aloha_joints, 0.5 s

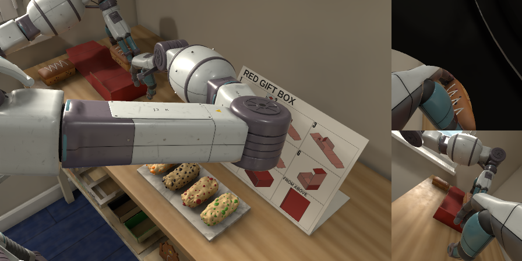R joints 82 41 -93 107 83 -34 -11, 591 46 138, 4 17 -98, 27 95 18, 49, tips 21 23 153, 30 93 154, 6 93 155. L joints 49 35 -27 82 82 -95 -82, 696 253 134, 14 -3 -99, 24 97 0, 119, tips 22 19 149, 30 -135 152, 6 -130 154. Torso joints 565. Base. Camera -119 -759 938, 56 46 -68, 64 -77 0
[0.861, 0.610, -0.477, 1.426, 1.437, -1.661, -1.423, 1.00, 0.022, 0.019, 0.149, 0.030, -0.135, 0.152, 0.006, -0.130, 0.154, 1.427, 0.712, -1.632, 1.870, 1.441, -0.589, -0.189, 0.41, 0.021, 0.023, 0.153, 0.030, 0.093, 0.154, 0.006, 0.093, 0.155, 0.565, 0.000, 0.000, 0.000]

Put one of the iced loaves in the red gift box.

[0.856, 0.607, -0.480, 1.413, 1.435, -1.655, -1.434, 0.97, 0.019, 0.010, 0.150, 0.029, -0.121, 0.156, 0.007, -0.124, 0.154, 1.427, 0.711, -1.632, 1.868, 1.442, -0.589, -0.191, 0.42, 0.022, 0.023, 0.153, 0.030, 0.093, 0.154, 0.006, 0.093, 0.154, 0.565, 0.000, 0.000, 0.000]
